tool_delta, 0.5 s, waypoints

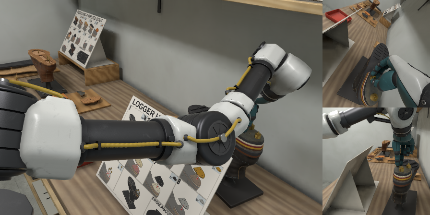R 252 416 743, 0 100 0, -48 0 88, 5, tips 15 36 125, 24 56 125, 6 56 126, -9 40 64, -21 39 58. Base. Camera 658, 2 44 90, 100 -4 0

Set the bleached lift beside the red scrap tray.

R500500499500500500495t500501500i499500500m500499500r500500500l501500499 B500500500
